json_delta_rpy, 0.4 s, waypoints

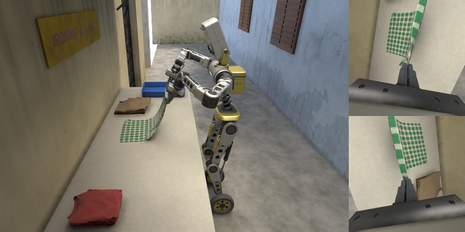R 427 -112 295, 46 18 -87, 88 1 47, 2. L 424 192 294, 47 -17 -87, -88 -1 -47, 2. Base. Camera 437 1657 923, -3 -89 -45, -100 4 -1

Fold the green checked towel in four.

{"right": {"position": {"x": -58.8, "y": -0.4, "z": -46.0}, "rotation": {"roll": -0.3, "pitch": 9.8, "yaw": 0.0}, "grip": 0.05}, "left": {"position": {"x": -58.9, "y": 0.0, "z": -46.0}, "rotation": {"roll": -0.2, "pitch": 9.9, "yaw": 0.0}, "grip": 0.00}}
